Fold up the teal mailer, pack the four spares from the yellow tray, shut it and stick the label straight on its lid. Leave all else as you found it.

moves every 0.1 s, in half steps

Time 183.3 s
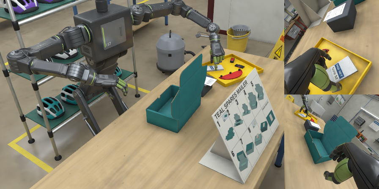C532 R461677533534594507592465518042t515518624i520575625m504575625r487576622l473578609e353636547 L597716660499600499491500600053t515499624i515407625m506456574r490460566l479461560e545644731

L497518501
L497504501
hold
hold
Lt500495500i500505500
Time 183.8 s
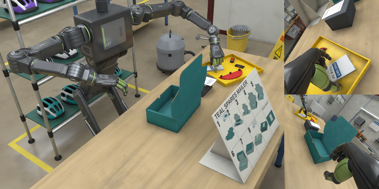C532 R461677533534594507592465518042t515518624i520575625m504575625r487576622l473578609e353636547 L597720661500600499491501600053t515499624i515407625m506456574r490460566l479461560e545645731

hold
Lt500495500i500505500
Lt501495500i500505500
Lt500495500i500505500
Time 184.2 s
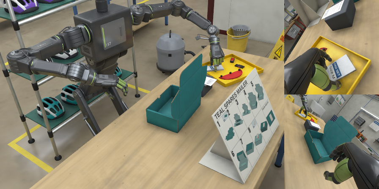C532 R461677532534594507592465518042t515518624i520575625m504575625r487576622l473578609e353636547 L597720661500600499491501600043t515493624i515414625m506456574r490460566l479461560e545645731

Li500505500
Lt500496500i500505500
Lt500496500i500505500
Lt500496500i500505500
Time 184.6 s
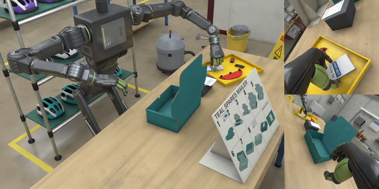C532 R461677533534594507592465518042t515518624i520575625m504575625r487576622l473578609e353636547 L597720661500600499491501600036t515488624i515420625m506456574r490460566l479461560e545645731

Lt500497500i500505500
Lt501500500i500501500
Lt501485498i501515498m500500499r500500498l500500499
Lt502469494i503530493m500500497r500500497l500500497
Lt503459488i505539487l501500497
Lm500500497r500500497
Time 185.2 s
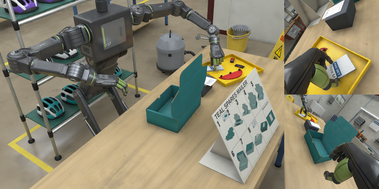C532 R461677533534594507592465518042t515518624i520575625m504575625r487576622l473578609e353636547 L597719660500600499490501600025t515482624i519428625m506456571r490460563l479461557e545645731

Lt503459487i504539485m500500497r500500497l501499498
Lt503466489i499532487m501500497l500500498
Lt504465488i499533486m501500497r500500497l500500498
Lt505464487m500500497l500500498
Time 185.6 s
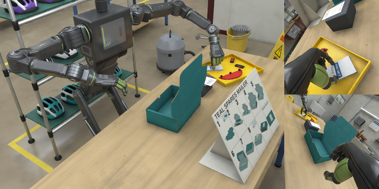C532 R461677532535594507592465518042t515518624i520575625m504575625r487576622l473578609e353636547 L597719660500600499491501600021t512479624i518431625m507456568r490460560l479460555e545645731

Lt506463486i501534485m500500497r500499497l500499498
hold
Lm500500497r500499498l500499498
hold
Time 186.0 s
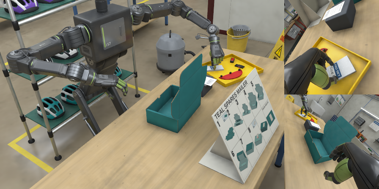C532 R461677533535594507592465518042t515518624i520575625m504575625r487576622l473578609e353636547 L597719660500600499491501600021t512479624i516431625m506456564r490459558l478459552e545645731

L499504502t506467489i504530488m500500499
L497500503t504488498i501510498m500500504r500501502l501501502
Lt502512501i498485501m500500506r500501506l500501503
L497502503t502521500i493476500m500500506l501502507
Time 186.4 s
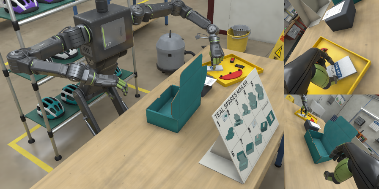C532 R461677533534594507592465518042t515518624i520575625m504575625r487576622l473578609e353636547 L597718661500600499491501600023t514480624i518428625m506456568r491460561l479460554e545644732

L499506504t502525500i495472499m500500506l500501505
L499512504t501522499m500500505r500500502l500501504
L499510502t500507500i499496500r500500502l500500502
L498506499t500499500
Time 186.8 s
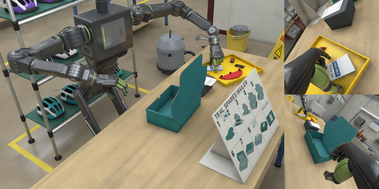C532 R461677533534594507592465518042t515518624i520575625m504575625r487576622l473578609e353636547 L597721661500600499491501600060t515505624i514403625m506456574r490460564l479461559e545645731

L498502499i501504501r500500502
Lt500496501i501504501
Lt500486501i501514501m500500498r500500499l500500498
Lt501477501i501523500m500500497r500500497
Lt501476500i501523499l501500497
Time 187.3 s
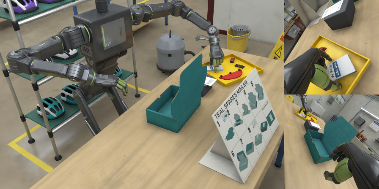C532 R461677532535594507592465518042t515518624i520575625m504575625r487576622l473578609e353636547 L597720661500600499491501600043t515494625i515415626m506456572r491460564l479461558e545645731

Lt501479498i501520498m500500497r500500497l501499497
L497504501500502500500t501475495i502520495m500500497r500500497
L498504499i502521495m500500497l500500498
Lt501475495i502523495m500500497r499500497l500500498
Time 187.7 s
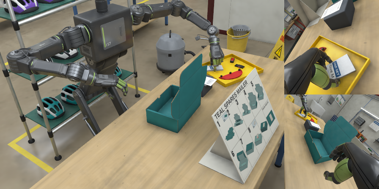C532 R461677533534594507592465518042t515518624i520575625m504575625r487576622l473578609e353636547 L597721661500600499491501600032t515487625i515423625m506456568r491460561l479460555e545645731

Lm500500497l500500498
Lm500500497r500499497l500499498
hold
Lm500500497r500499498l500499498
hold
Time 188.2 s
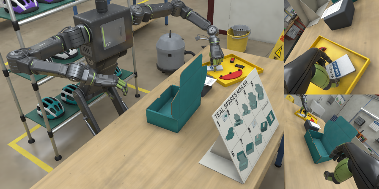C532 R461677533535594507592465518042t515518624i520575625m504575625r487576622l473578609e353636547 L597721661500600499491501600032t515487625i514423625m506456565r490459558l479459553e545645731

hold
L499478502500498500500m500499499r500498499l500499499
L501450504
L500418506500492500500
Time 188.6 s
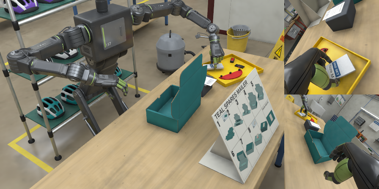C532 R461677532534594507592465518042t515518624i520575625m504575625r487576622l473578609e353636547 L597717661500600500491500600032t515486625i514423625m506455563r490458556l478458551e544644732

L493404502500488500500
L473420474500484500500
L452450443500482500500
L440468424500480500500
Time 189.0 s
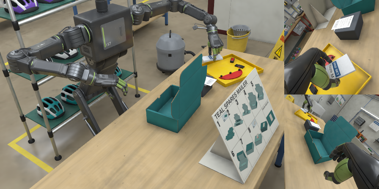C532 R461677533534594507592465518042t515518624i520575625m504575625r487576622l473578609e353636547 L592700656500600500479500598032t515486624i514423625m506455562r490457556l478458551e541640736

L434476417500480500500
L433478415499478502500
L435478413497478501500e527508465
L435480415498478499500e529510453
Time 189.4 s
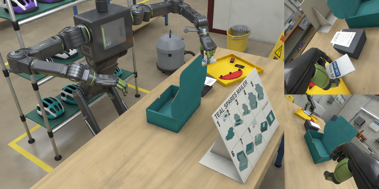C532 R461677532534594507592465518042t515518624i520575625m504575625r487576622l473578609e353636547 L578695637500600499464500593032t515486624i514423625m506455562r490457556l478458551e545641731

L432482416500478500500e534514440
L428486417500478500500e536516428
L428484415500480500500e538512418
L428484415500480500500e536514405
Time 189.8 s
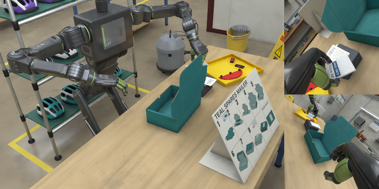C532 R461677532534594507592465518042t515518624i520575625m504575625r487576622l473578609e353636547 L563692618500600500450500586032t515486624i514423625m506455562r490457556l478458551e553644716

L430484416500478500500
L440486413497480501500t500476496i504524495
L450494408499482502500
L452502407500482500500
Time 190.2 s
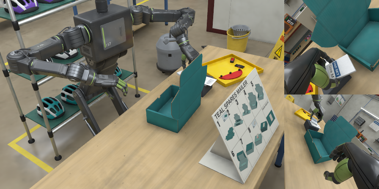C532 R461677532534594507592465518042t515518624i520575625m504575625r487576622l473578609e353636547 L550690598499600499437500578032t514486625i516423626m506455562r490457556l478458551e558648690

L449506405500482500500
L452504409500484500500e481506379
L456502410498484499500e471502384
L457502406499484497500e462500385
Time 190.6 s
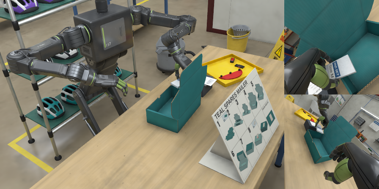C532 R461677532534594507592465518042t515518624i520575625m504575625r487576622l473578609e352636547 L539691577500600499427500569032t513486624i516423626m506455562r490457556l478458551e554650663

L456504404500484500500t503476495e450504385
L456502404500482500500e441500390
L457502406498484499500e434498398
L459514411498488499500e431502412
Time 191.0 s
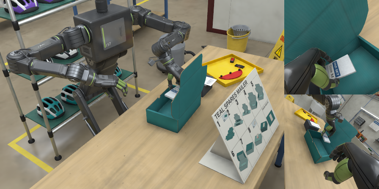C532 R461677532534594507592465518042t515518624i520575625m504575625r487576622l473578609e352636547 L530692555500600500419500559032t514486624i516423626m506455562r490457556l478458551e542650639

L465532420498490499500e429510424
L478560441e440528447
L491584465t503477496e457540472
L501596485e472546490
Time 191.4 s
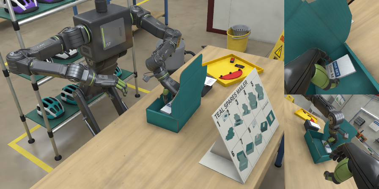C532 R461677532535594507592465518042t515518624i520575625m504575625r487576622l473578609e353636547 L524705540500600500417500555032t514486624i516423626m506455562r490457556l478458551e529655627

L504592499e481546500
L504568506e489534502
L500540506
L500518506
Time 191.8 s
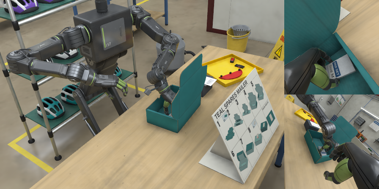C532 R461677532534594507592465518042t515518624i520575625m504575625r487576622l473578609e352636547 L525720540500600500417500555032t515486624i516423626m506455562r490457556l478458551e527662627

hold
Lt503476496i502523495
hold
Lt502482498i501517497
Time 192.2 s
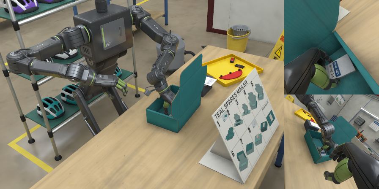C532 R461677532535594507592465518042t515518624i520575625m504575625r487576622l473578609e353636547 L524721540500600499417501555032t516486624i516423626m506455562r490457556l478458551e527662628

Lt500494499i500506499
L499498504t499501500i500499500
Lt499503500i500497500
L501498503t499504500i500495500
